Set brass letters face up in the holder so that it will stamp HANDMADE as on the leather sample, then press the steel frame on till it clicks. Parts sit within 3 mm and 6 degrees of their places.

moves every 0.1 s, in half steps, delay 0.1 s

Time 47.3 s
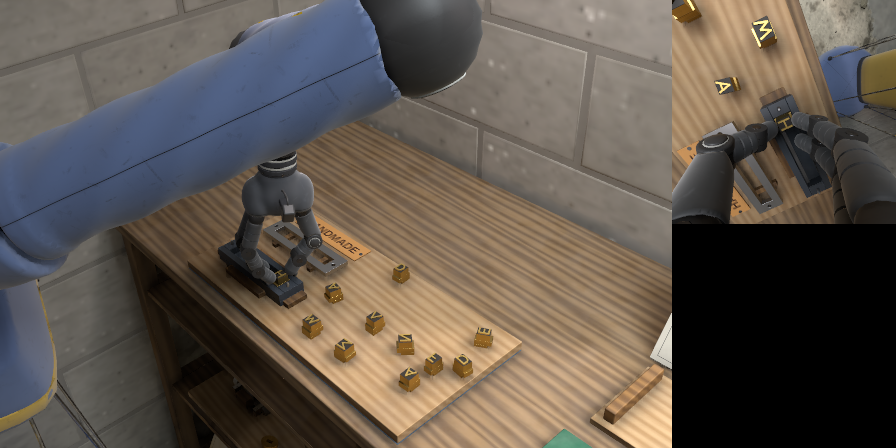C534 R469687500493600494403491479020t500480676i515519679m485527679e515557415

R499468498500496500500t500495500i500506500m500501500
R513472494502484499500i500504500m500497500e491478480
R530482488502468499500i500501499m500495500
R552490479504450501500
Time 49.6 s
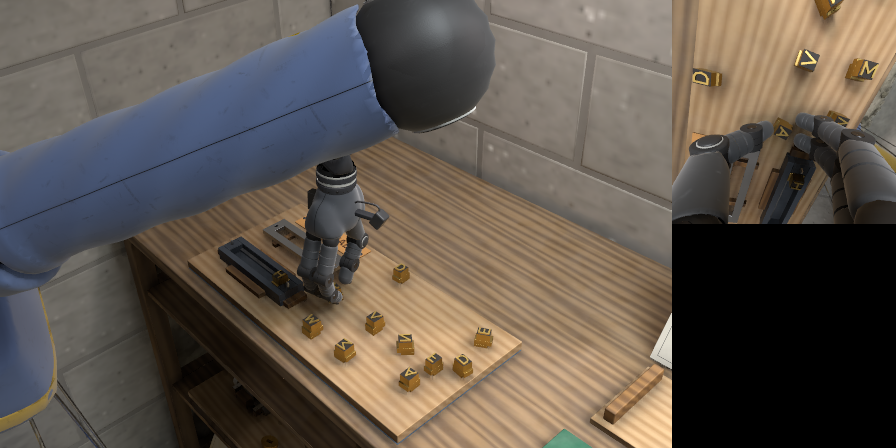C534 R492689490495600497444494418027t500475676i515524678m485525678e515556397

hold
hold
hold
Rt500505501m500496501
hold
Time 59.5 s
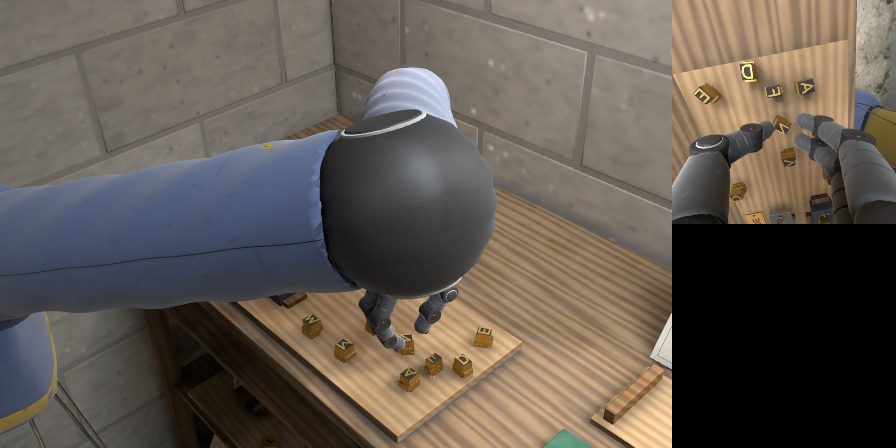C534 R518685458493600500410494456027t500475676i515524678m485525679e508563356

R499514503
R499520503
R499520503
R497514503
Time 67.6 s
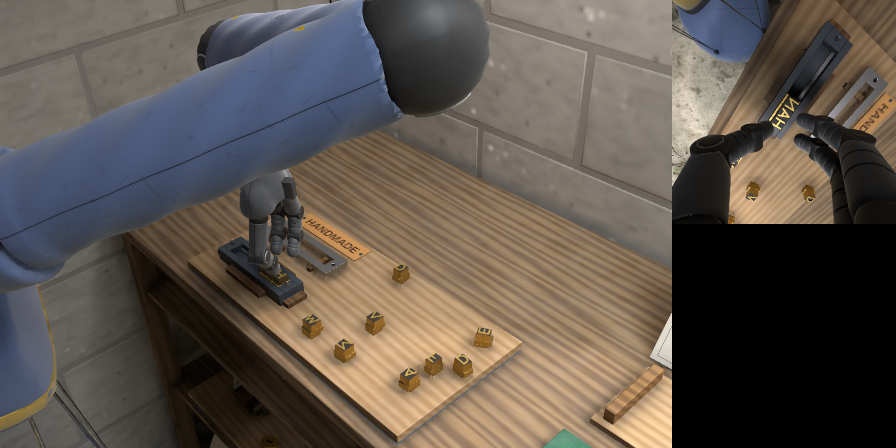C534 R471681498504600505530494595027t500475677i515525678m485525679e516558408

R595498429501482502500e492518370
R595496429500482500500e487520376
R595498429500482500500m500499499e484524385
R595498429498482501500e482524394
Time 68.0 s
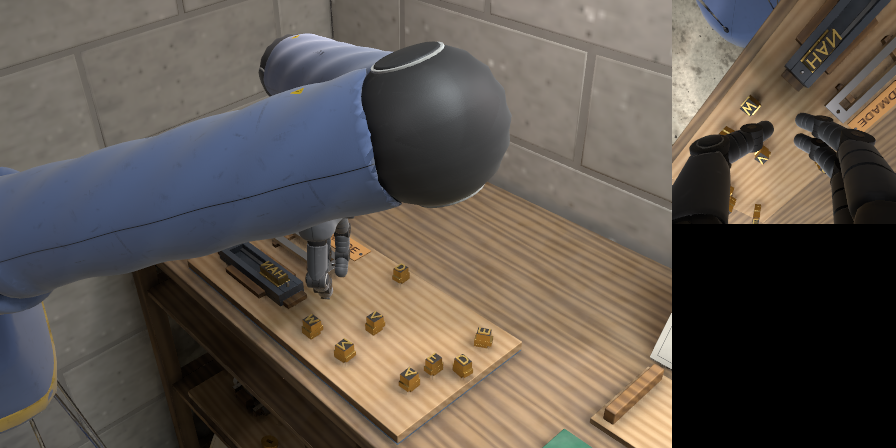C534 R491681482501600506517493598027t500475677i515524678m485525679e515562380

R595498429498482501500e479522404
R595498429498482501500e478520413
R595496429500482500500e477520421
R594498427498482501500e478518433
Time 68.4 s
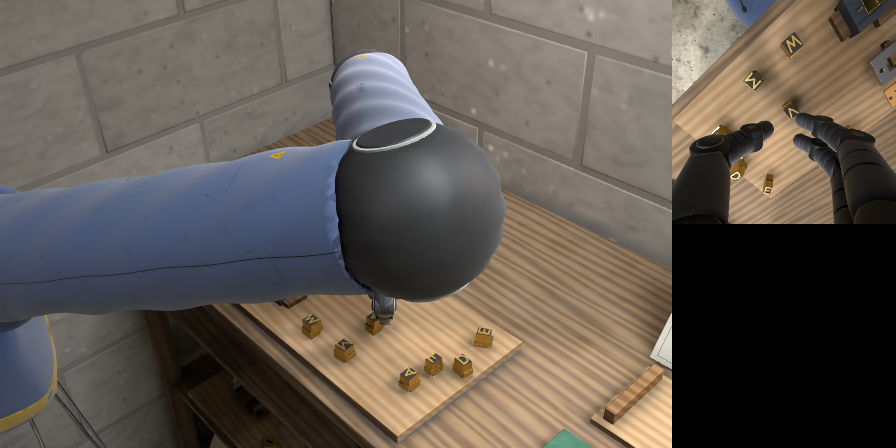C534 R515681465498600507502493600026t500475677i515524678m485524678e509568355

R593498430498482501500e480514445
R585500437498484501500e484512457
R573502445499486498500e488510468
R550508461499490498500e494512481
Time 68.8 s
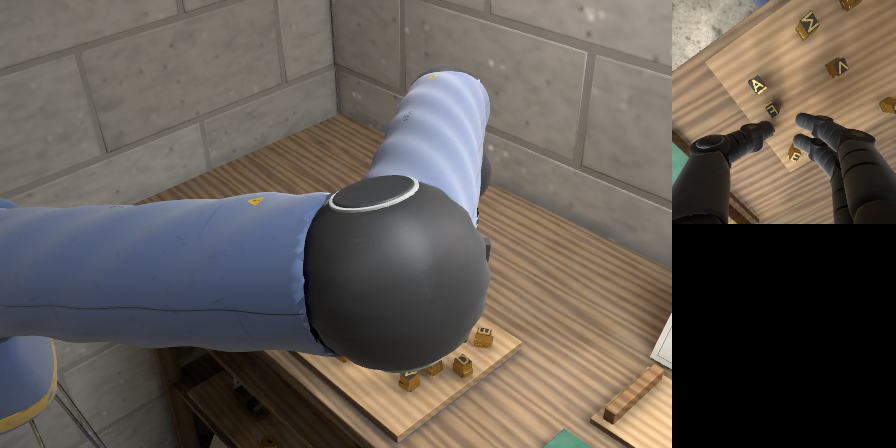C534 R534682450495600506490493599026t500475677i515524678m485524678e505570345

R527510479
R510512492497498499500
R502508499
R496504501
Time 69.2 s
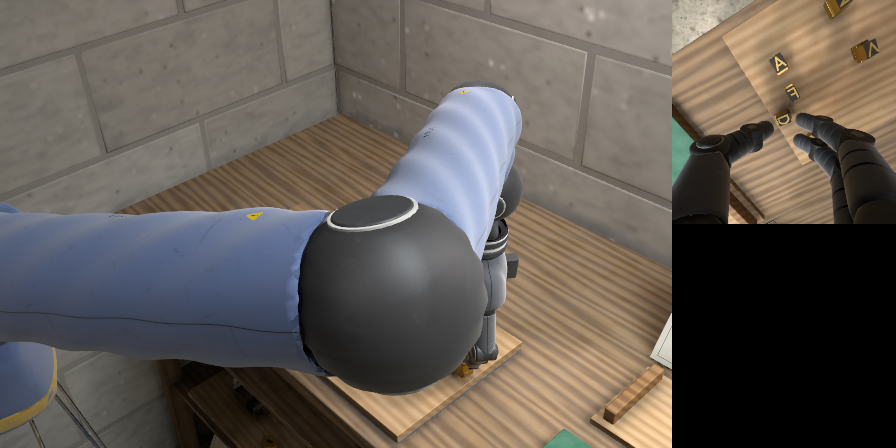C534 R538685447495600506487494599026t500475677i515524678m485524678e505571344

R496500501
hold
hold
R497504503
R497512503
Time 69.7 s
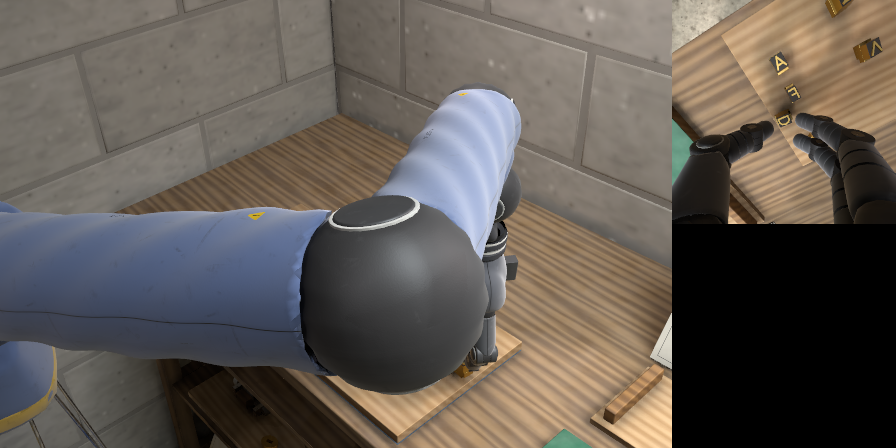C534 R538685447496600505487494599026t500475677i515524678m485524678e505572344

R499518503
R499520503
R497516503
R496508501
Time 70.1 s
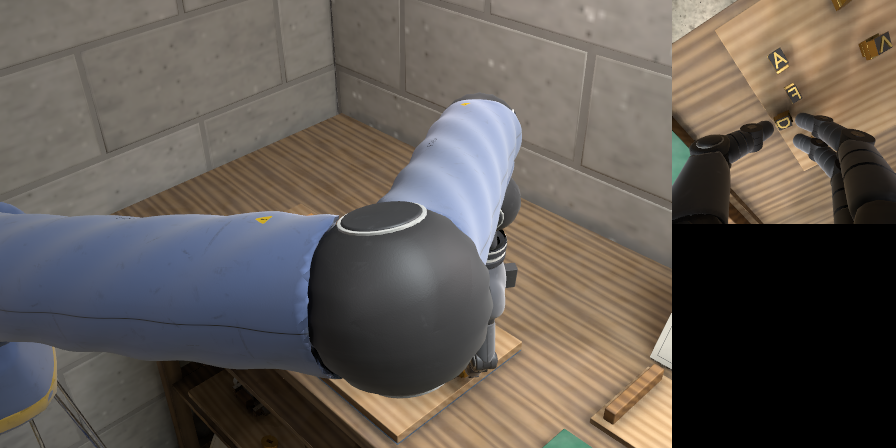C534 R538689447496600505487494599026t500475677i515524678m485524678e506574345

R498502501
hold
hold
hold
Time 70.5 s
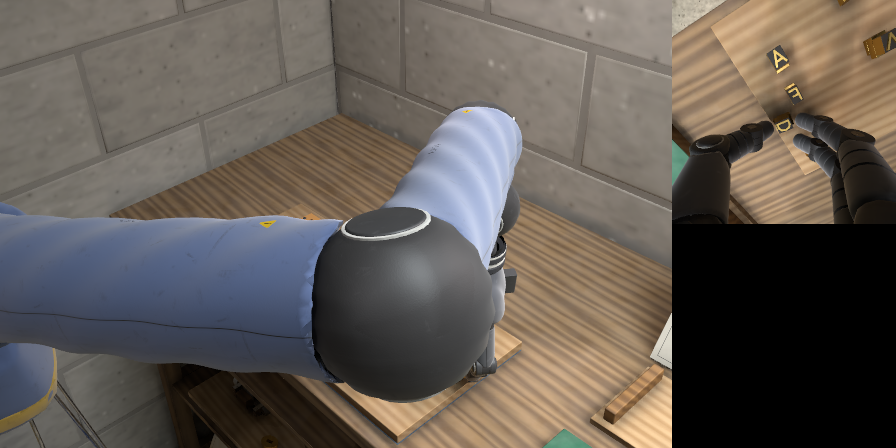C534 R538691448496600505487494599026t500475677i515524678m485524678e507575345

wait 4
R498494501t500505500i500497500
Ri500497500
R496496501t500505500i500497501
R496498501t500504500i500496500
Ri500496500
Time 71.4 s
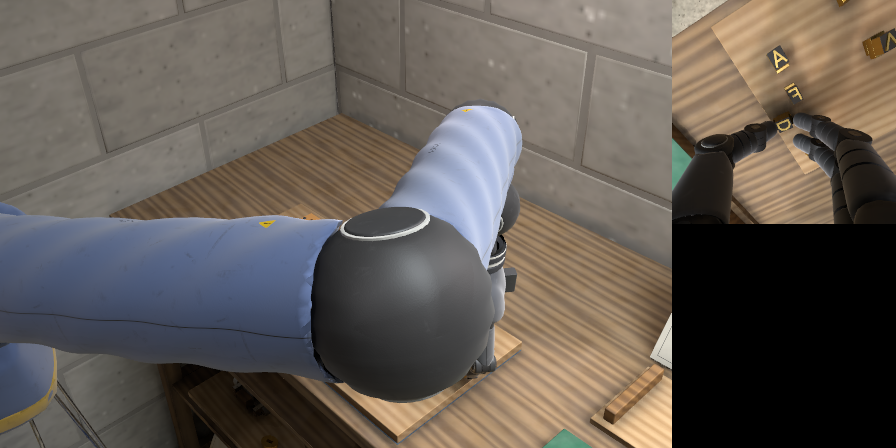C534 R538691448496600505487494599020t500480677i515521679m485524678e506574345

Ri500495499
Ri500495499
Rt500502500
Ri500495500
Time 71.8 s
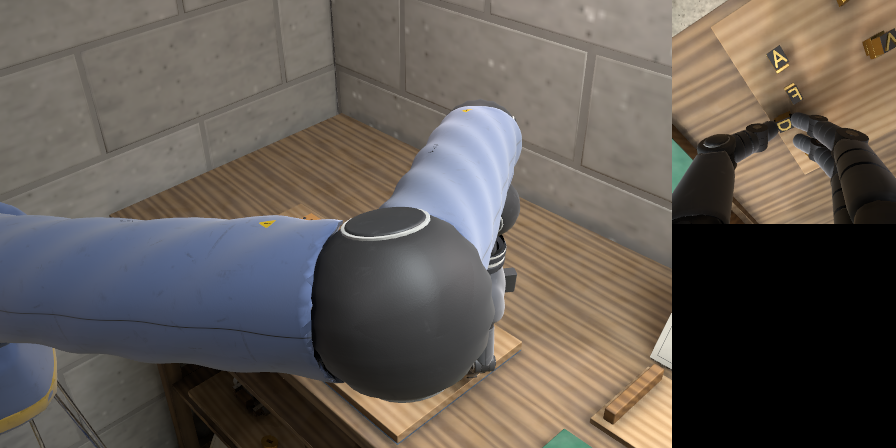C534 R538691448496600505487494599017t500481677i515518679m485524678e506574345

Rt500503499
Rt500504498i500495499
Ri500493497
R498496501
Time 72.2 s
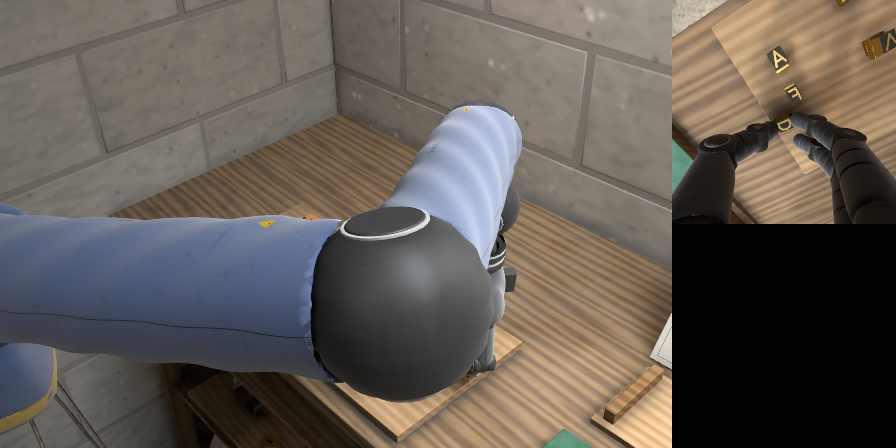C534 R538691448496600505487494599016t500482677i515518679m485524678e506574345

R498488501
R496474501
R494454502e492480496
R489440506500496500500e491472499
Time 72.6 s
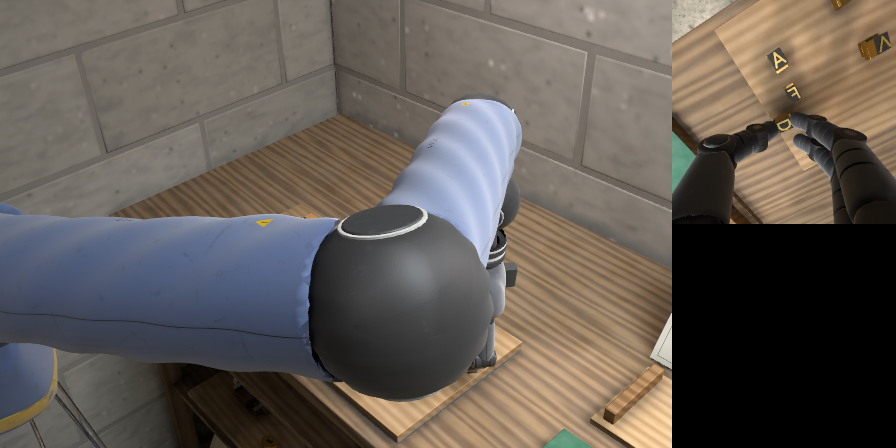C534 R538688448496600506487494599016t500481677i515517679m485524678e506574344

R475448519500486500500
R457470535500474500500
R434486555498460501500
R417492569498450501500e520480555
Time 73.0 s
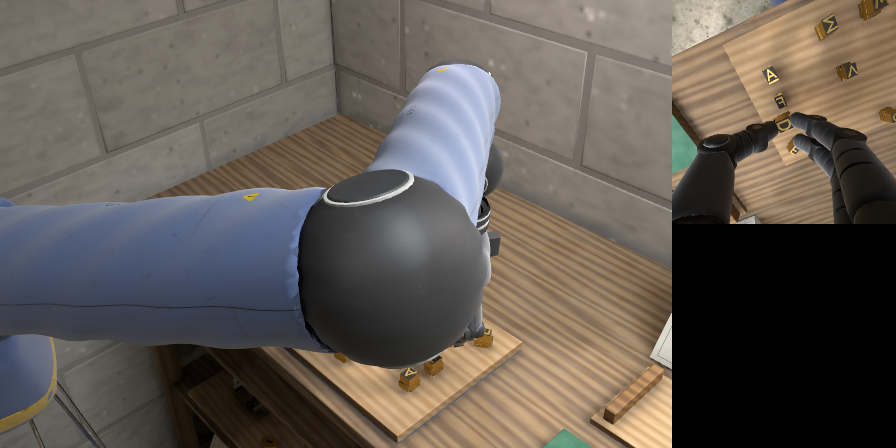C534 R531679453495600505473494596016t500481677i515517679m485524678e505568346

R408496574500446500500e518474563
R405496575500442500500
R402494574501442502500
R403496576501442502500e520482582
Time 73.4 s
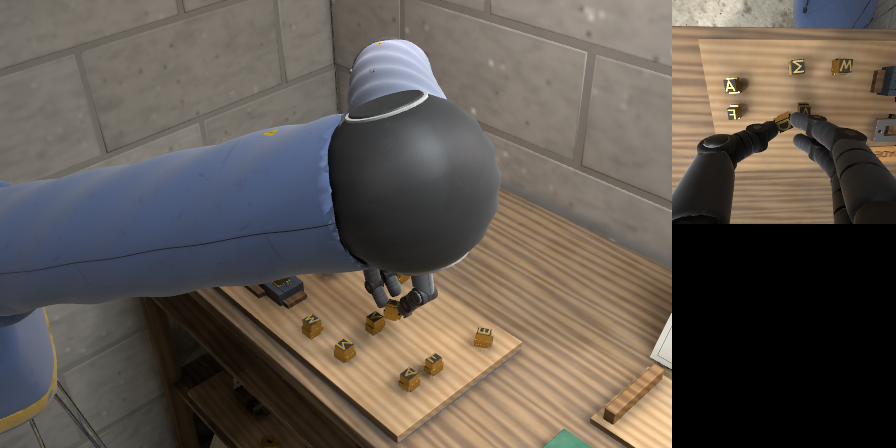C534 R509679470494600502432495574016t500481677i515517679m485524678e511562365

R405496575501442502500e516478589
R403496578501442502500e514480596
R403496578501442502500e513484599
R403496578501444502500e509484606
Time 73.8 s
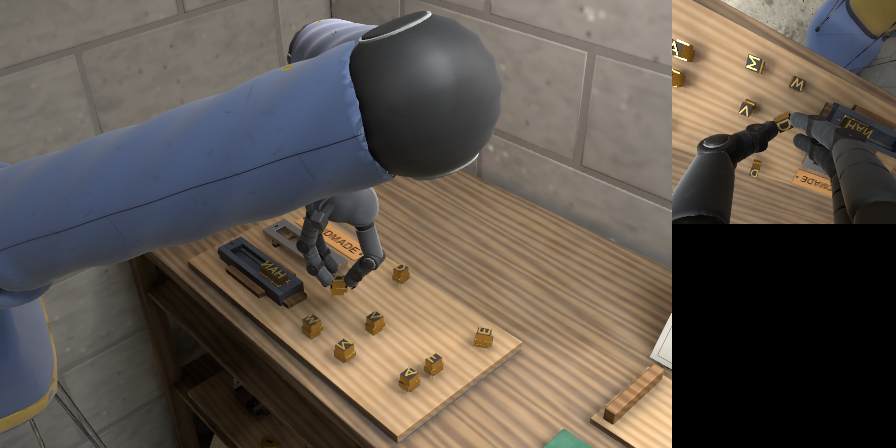C534 R492678485494600499410495543016t500481677i515517679m485524678e513557382

R403498576501444502500e502484611
R403498576501442502500e499486612
R406500573503444501500e492488612
R415502568503450501500
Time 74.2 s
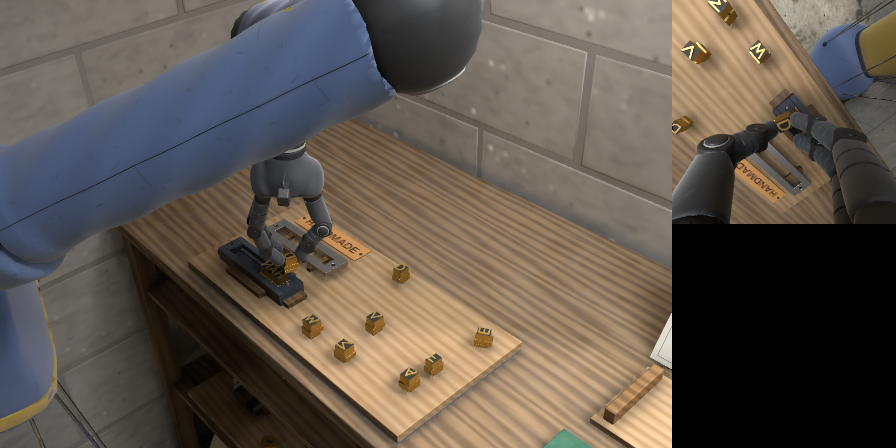C534 R471678501494600496400494501016t500481677i515517679m485524678e514552408

R436506550501462502500
R458510533501476502500
R480510515502488499500
R491508505
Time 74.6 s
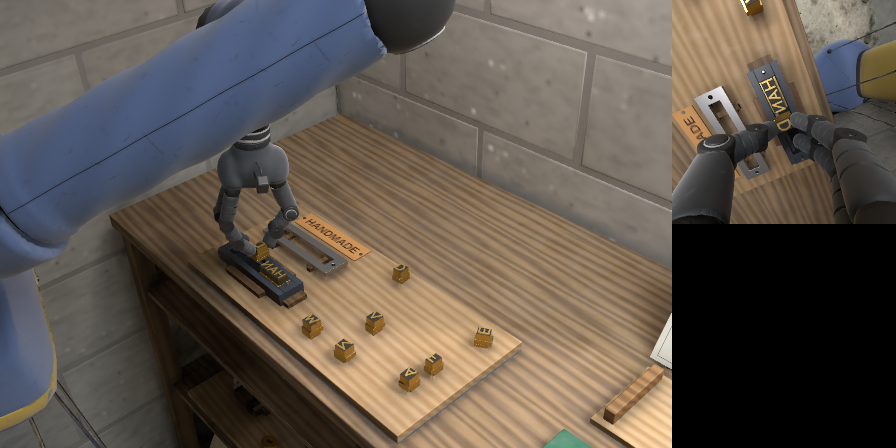C534 R459681511495600495403494476016t500482677i515517679m485524678e511551427

R496504501
hold
hold
R498498501
hold
